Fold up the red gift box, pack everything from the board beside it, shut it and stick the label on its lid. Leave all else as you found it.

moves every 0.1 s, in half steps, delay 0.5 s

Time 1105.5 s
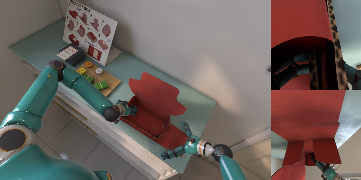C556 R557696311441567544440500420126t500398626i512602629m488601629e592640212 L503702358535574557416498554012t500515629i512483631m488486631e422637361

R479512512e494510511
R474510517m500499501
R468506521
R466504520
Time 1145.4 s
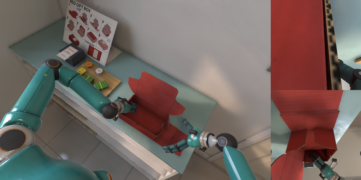C556 R557686313442572538445500417126t500412638i512588638m488588638e592636217 L503699361537572559416498555008t500511630i512484630m488489630e419635362

Rt500517488m500488498
R498490506499500497500t500515490m500488498
R488454523490500486500i500486498m500487498
R476422543483500474500t500517488
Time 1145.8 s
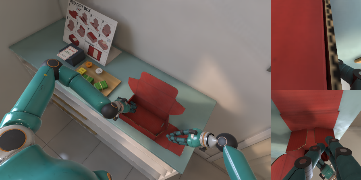C556 R557686313442572538445500417000t500518645i512522657m488521657e592636217 L503699361537572559416498555008t500511630i512484630m488489630e419635362

R457422562480500470500t500515490 Lt500499499
R442444569480500472500e469446614
R427470575483500475500e458456617 L499504502
R419486574488500479500e448470615
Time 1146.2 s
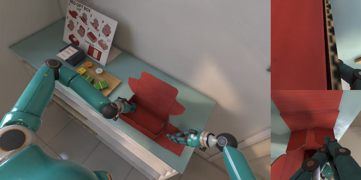C556 R557686313442572538445499417000t500521643i512523657m488523657e592636217 L503699361537572559416498555008t500511630i512484630m488489630e419635362

R413496574488500479500e436478612 Lm500503499
R414496575488500479500e422474611 Lt500498500i500501500
R413498574487500481500e408476607 Lm500504499
R413502573487500481500e396480601
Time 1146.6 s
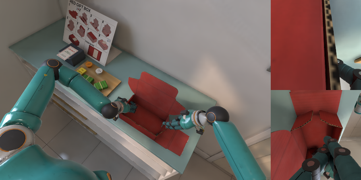C556 R549671325458587527445499417000t500521643i512523657m488523657e588625237 L502699361537572559416498555008t500511629i512484630m488488631e418635362

R413508573488500479500e378486595
R416514569488500479500e365494586 Lt500499500i500499500m500503499
R426530560490500480500
R441544546492500485500 Lt500500499
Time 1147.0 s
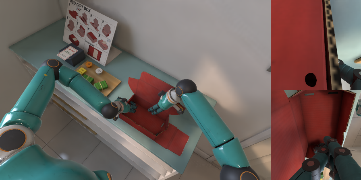C556 R531669342473595517445499417000t500521643i512523657m488523657e574619262 L503699361537572559416498555008t500511629i512484630m488489630e419635362

R461546529495500490500 Li500499500m500502499
R480538517498500493500
R493522508 Lt500499500m500503499
Lt500497499i500501499m500504499
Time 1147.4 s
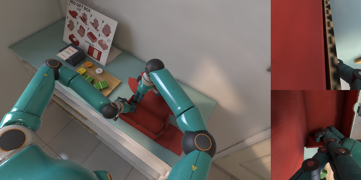C556 R513670357487599507445499417000t500521643i512523657m488523657e547616283 L502699361537572559416498555007t500511630i512485630m488489631e418635362

R500502500 Lt500496499i500502499
hold
hold
R497506503 Lt500498499
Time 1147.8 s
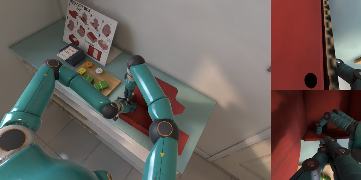C556 R504679364496600502445499417000t500521643i512523657m488523657e528621291 L502699361537572559416498555008t500512629i512484630m488489630e418635362

R494510504 Lt500499499i500499500
R497512503 Li500499501m500503499
R499512502 Lt500499500
R500512500 Li500499501
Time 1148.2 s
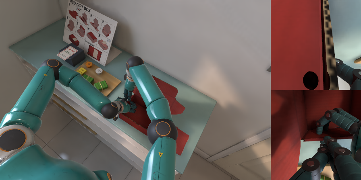C556 R503680364496600503445500417000t500521643i512523657m488523657e527621291 L502699361537572559416498555007t500511629i512484629m488489630e418635362

R498514499i500486498 Lt500499500
R497516501i500484498 Lm500502499
Ri500483497
Ri500481496
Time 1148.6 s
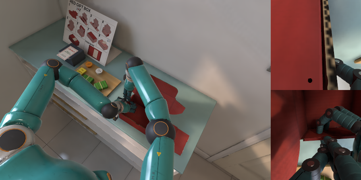C556 R503682365496600503445500417000t500521643i512523657m488523657e526623291 L502699361537572559416498555007t500511629i512485629m488489631e418635362

hold
R499514502t500517488i500478495 Lt500499500
Rt500516489i500477495
R501518504i500476494
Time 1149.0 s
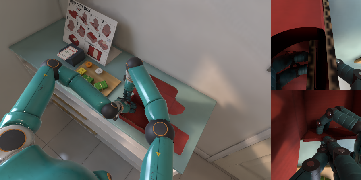C556 R503682365496600502445500417000t500521644i512522658m488523657e525623291 L502699361537572559416498555008t500512630i512484630m488489631e418635362

R501524504t500517488i500474494
R501528504t500516489i500473493 Lt500499499
R501530504i500471493
Rt500517488i500470492
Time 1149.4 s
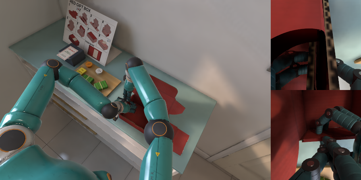C556 R502683364496600502445499417000t500521644i512521657m488522657e525623292 L502699361537572559416498555008t500512630i512484630m488489631e418635362

R500530506t500516489i500469491
Ri500468491
R502530507t500518488
Ri500467490
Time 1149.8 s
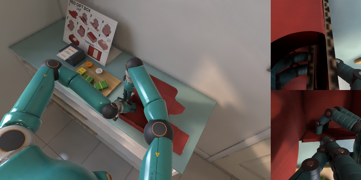C556 R502683364495600501445499417000t500521644i512520657m488522657e525623292 L502699361537572559416498555008t500512630i512484630m488489631e418635362

Ri500469491
R502532507t500516489i500467490
R502534507t500517488i500466490 L501504503m500503498
R502536507t500516489i500465489 L501506503
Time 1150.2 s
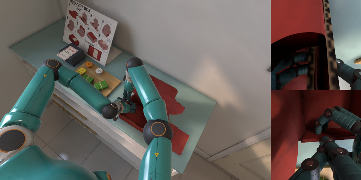C556 R502683364495600501445498417000t500520644i512519657m488522657e524624292 L502699361537572559416498555008t500512630i512484630m488489631e418635362

R502538507t500517488i500464488 L501508503
Ri500463487 L501510503
Rt500519487i500462487 Lt500498499i500501500m500503499
R503540509t500519487i500461486 L501506504t500497499i500501499m500504499
Rt500518488i500460485
Rt500518487i500459484
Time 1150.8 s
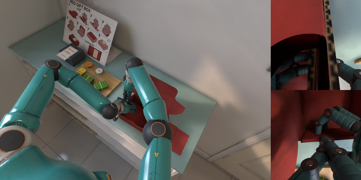C556 R502683364495600501445498417000t500519644i512518657m488521657e524624292 L502699361537572559416498555008t500512630i512484630m488489630e418636362

Rt500517489i500458483 Lm500503499
Rt500518488i500457482
Rt500519487i500456481 Lt500498499
Rt500517489i500455481
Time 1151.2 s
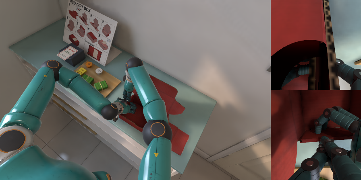C556 R502683364495600500445497417000t500520644i512517657m488521657e524624292 L502700361537572559416498555007t500512629i512485629m488489630e419636362

Rt500518488i500455480 Lt500499499m500502499
R506538513t500517489i500454479 Lt500499500m500501500
R506536513t500518488 L503502505t500501500i500499500m500499500
R506530513t500517489i500453479 Lt500502500i500497500m500498500
R506524513t500518488i500453478 Lt500504500i500496500m500496500
R508516513t500517489 Lt500504500m500496500
R507508511t500518488i500456478 Li500499500
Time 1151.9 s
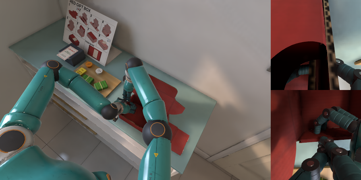C556 R502683363495600500445497417000t500520644i512516657m488521657e524624292 L502700361537572559416498555008t500512630i512485629m488489630e418636362

R504498506t500517489 Lt500503500i500501501m500496500
R501488503t500517488i500466482
R500482500t500516489i500491498
R500486500t500518488i500503502
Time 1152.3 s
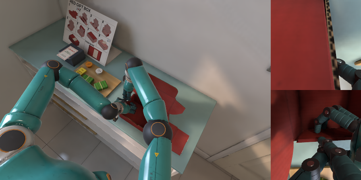C556 R502683364495600500445498417000t500520644i512509655m488521657e524624292 L502700361537572559416498555013t500515630i512482629m488487630e419636362

R500494500i500505502
Rt500516489i500502501
Ri500501501
hold
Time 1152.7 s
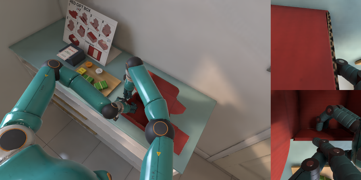C556 R503681365496600502445500417000t500520644i512501652m488521657e525623292 L503700361537572559416498555019t500518630i512482630m488483630e419636362

Ri500498500
Ri500498500
R500504500
hold
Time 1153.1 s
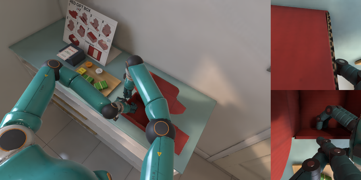C556 R503680365496600503445500417000t500522643i512509655m488523657e526622291 L503700361537572559416498555019t500519630i512482630m488482631e419636362

R500504500
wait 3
L497498501
L496492501
L497486501
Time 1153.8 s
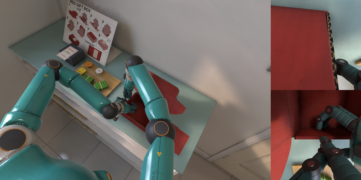C556 R503680365496600503445500417000t500522643i512516657m488523657e526622291 L503700361537572559416498555019t500519630i512482630m488482631e419636362

L497484501
L499490502
hold
hold
hold
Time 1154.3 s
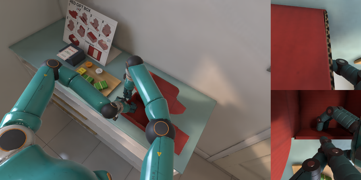C556 R503680365496600503445500417000t500522643i512516657m488523657e526622291 L502699361537572559416498555019t500519630i512482630m488482631e418636362

R521464486501502503500e542470486
R546432469504504508500
R574440455510506514500
R588472443512506521500 L501502498
R596486432513506523500e647502409
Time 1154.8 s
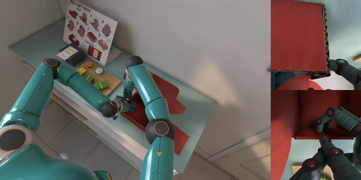C556 R503680365496600503445500417000t500522643i512516657m488523657e526622291 L502697362537572559416498555019t500519630i512482630m488482631e417634362

R593492427514504521500e632508398 L500492500
R589498426514502521500e613518394 L499454502497500501500e496464501
R585504427512500521500e594526392 L499420504492500506500e489438501
R582502428515500520500e578524389 L498426508477502512500e482434498
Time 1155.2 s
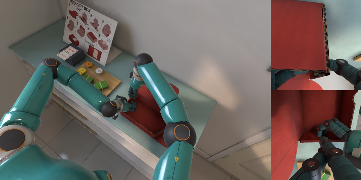C556 R511670359491599507443501418000t500522643i512516657m488523657e543615285 L502697362537572559416498555019t500519630i512482630m488482631e417634362

R583514426515500520500e566530387 L495460509462504519500
R581524427514500521500e554536385 L494472513456506524500
R575536432515500524500e541540387 L496476513456506524500
R557566443518500527500e528556402 L496480513456506524500
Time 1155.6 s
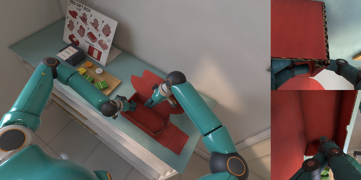C556 R531669344476595518440500420000t500522643i512516657m488523657e572618264 L502693362537573558416498555019t500519630i512482630m488482631e417631362

R539590458520500528500e515568421 L496480511456504524500
R525608468518500527500e505578439 L494480511455504523500
R519604475519500525500e498578453 L495482509458506520500
R511564485512500514500 L496488505475504513500
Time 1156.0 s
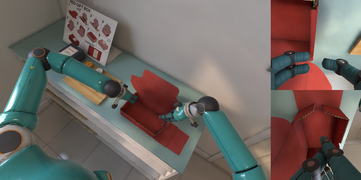C556 R548670328462588529440500420000t500523643i512516657m488523657e587624239 L501682363528588538418501557019t500519630i512482630m488482631e414619361

R504520495504500506500
hold
R498502499 L498504499500500500500
hold
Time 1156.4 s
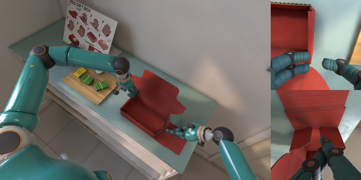C556 R557685319448575539440500420000t500523643i512516657m488523657e591638220 L499678365514598511419505559019t500519630i512482630m488482631e418617361

hold
hold
R500498500
hold
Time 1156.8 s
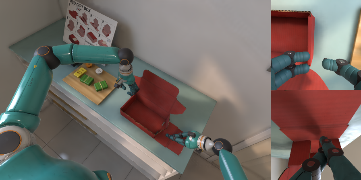C556 R559696317440567545440500420000t500523643i512516657m488523657e591644217 L499676366507600495420508560019t500519630i512482630m488482631e420617361

hold
hold
Rt500508495i500502500m500492499
Rt500479509i500526500m500517500
Rt500444513i500559490m500551490
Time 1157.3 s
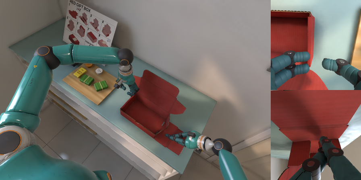C556 R559696317441567544440500420000t500523643i512516657m488523657e591644217 L499676365507600495420508560019t500519630i512482630m488482631e420617361

Rt500412505i500577478m500568478
Rt500395482i500571474m500561474
Rt500423470m500537479
Rm500519486
Rt500483486i500513489
hold
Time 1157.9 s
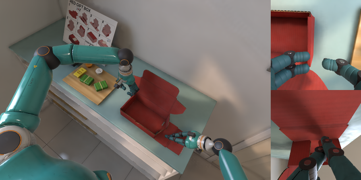C556 R559696317441567544440500420008t500509649i512528658m488539657e591644217 L499676365507600495420508560019t500519630i512482630m488482631e420617361

Lt500497502i500500503m500501502
Ri500506494 Lt500485507i500503511m500503511
Lt500468509i500506520m500507520
Lt500454503i500506520m500506521
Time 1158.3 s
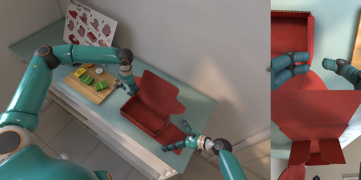C556 R559696317441567544440500420126t500404631i512594637m488599632e591644217 L499676365507600495420508560019t500519630i512482630m488482631e420617361

Ri500505495 Lt500453491i500507513m500507513
Lt500467487
Lt500478486i500509500m500508500
Lt500484489i500509499m500509499
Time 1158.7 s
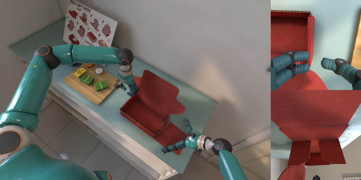C556 R559696317441567544440500420126t500398626i512598633m488603629e591644217 L499676365507600495420508560018t500517631i512482632m488482632e420617361

Lt500487491
R494508506501500503500 L500504500
R482520515506500506500 L498514499
R477528518506500506500 L497524501
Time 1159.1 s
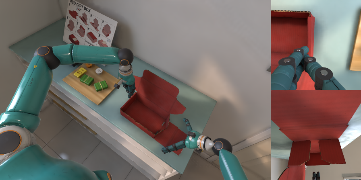C556 R559696317441567544440500420126t500398626i512599633m488603629e591644217 L499676365507600495420508560000t500478643i512477657m488477657e420617361

R483524513 L497524501
R487518515 L497518501
R482518515
R475512519
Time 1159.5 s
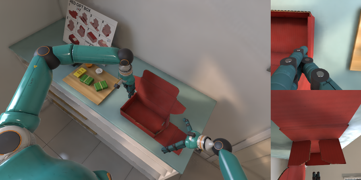C556 R558697317440566545440499420126t500398626i512599633m488603629e591645217 L499676365507600495420508560000t500477642i512476657m488475657e420617361

R470506522 L502500501
R467502523e496500526
R467500523e496498526
R475498517e496500520
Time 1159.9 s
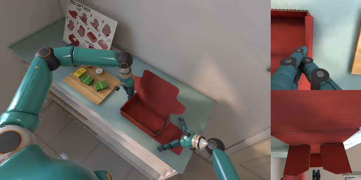C556 R554702321438564546440500420126t500398626i512599633m488603629e589650220 L498681366507600495420508560000t500477643i512476657m488475657e420620361

Re497502510
R499500502
hold
hold
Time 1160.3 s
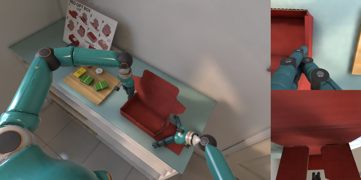C556 R548704325438564546440500420126t500398626i512599633m488603629e588651225 L498681366507600495420508560000t500477643i512476657m488475657e420620361

R497498501t500508508i500494502m500490506
R497496503t500512510i500490504m500486508
R497496501t500512510
R499496502t500514510i500494503m500489507
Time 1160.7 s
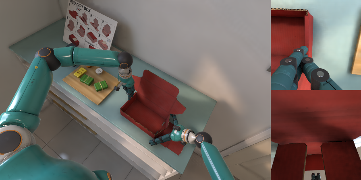C556 R545703327438564546440500420126t500398626i512599633m488603629e587651227 L498681366507600495420508560000t500477643i512476657m488475657e420620361

R500496500t500512508i500489507m500488508
R499494502t500510507i500489508m500489508
Rt500504503i500495504m500496503 Lt500486490
R499496502t500498499i500495503m500503498
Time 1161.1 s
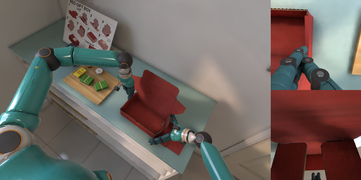C556 R545703328438564547440500420126t500404632i512593636m488594634e587651227 L498681366507600495420508560000t500477643i512476657m488475657e420620361

R500496500t500511504i500492503m500490504
R499496502t500524508i500482506m500479508
R499496502t500532508i500477506m500473509
R497496501t500525506i500480505m500480506
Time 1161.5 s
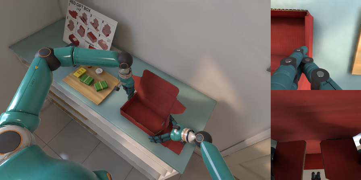C556 R545702328438564546440500420126t500418642i512582642m488582642e587651228 L498681366507600495420508560000t500477643i512476657m488475657e420620361

R497496501t500522506i500481506m500483506
R497498503t500514505i500487505m500489505
R497498503t500509503i500491503m500494503
R497498503t500506503i500494503m500496502
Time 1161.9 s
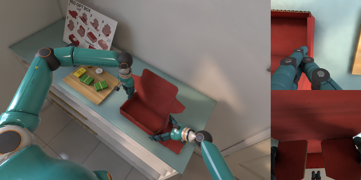C556 R544701328438564547440500420126t500423644i512575645m488578644e587651228 L498681366507600495420508560000t500477643i512476657m488476657e420620361

R497498501t500504502i500495502m500497501
Rt500503501i500496501m500499500
Rt500503501i500497501m500500501
Rt500502501i500498501m500500501
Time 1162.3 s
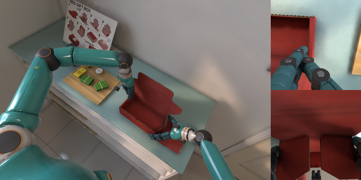C556 R544701329438564547440500420126t500426645i512573646m488575646e587650228 L498681366507600495420508560000t500477643i512476657m488476657e420620361

Rt500501501i500499501m500499501
Rt500501500i500499500 L496500507
R500500500499500502500t500501500 L492500512
L492504512
R500500500 L494510506
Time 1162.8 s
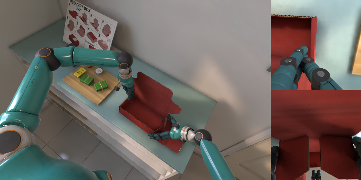C556 R543700329438564547440500420126t500424645i512574647m488576645e587650229 L498681366507600495420508560000t500477643i512476657m488476657e420620361

Rm500499500 L497514503
L499514502
L500514500
L500514500
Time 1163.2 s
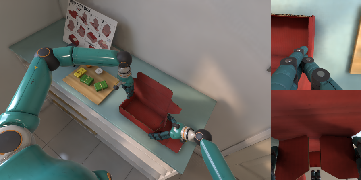C556 R543700329438563546440499420126t500423644i512574646m488577645e587650229 L497681367507600495420508560000t500477643i512476657m488476657e419620361

L500516500
L497516501
L497516501
Li500512499m500512498
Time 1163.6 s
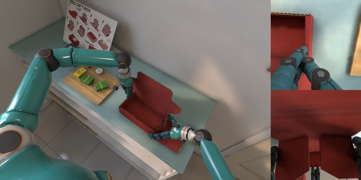C556 R543700329438563546440499420126t500423644i512574646m488577645e587651229 L497684368507600495420508560000t500477643i512476657m488476657e419621361

Ri500500501 Li500514498m500514498
Li500516498m500516498
Ri500501500 Li500516498m500517497
L495508503i500518497m500513498
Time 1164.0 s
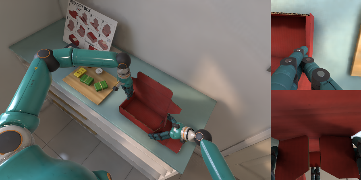C556 R543700329438563546440499420126t500423644i512574646m488577645e587651229 L497684368508600495420510560000t500477643i512476657m488476657e419621362

L492500504t500484488i500520496m500514498
L492498504t500485489i500515498m500511499
L492498504t500483488i500510499m500509499
Rt500502501i500498500m500497501 L497504503t500484489i500509499m500507499
L499510502i500513498m500506499
L500514500t500484488i500514498m500508499
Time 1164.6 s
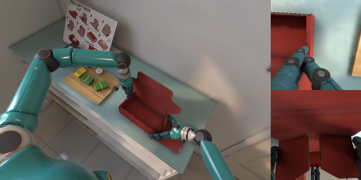C556 R543700329438563546440499420126t500423644i512575647m488577645e587651229 L497684368508600494420510560000t500478643i512477658m488477657e418621362

Rm500498501 L499518502t500485489i500515498m500509499
L499522502t500483488m500510499
L497524501t500484489i500516497m500510499
L497526503i500518496m500511498
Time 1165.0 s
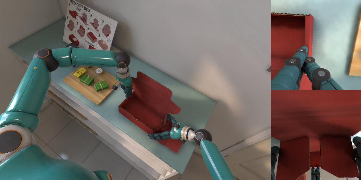C556 R543700329438563546440499420126t500423644i512575646m488577645e587651229 L496683368507600495420509560000t500479643i512476658m488476658e418621362

Li500519496m500513498
Lt500483488i500520495m500514498
Li500521495m500516497
Li500522494m500518497
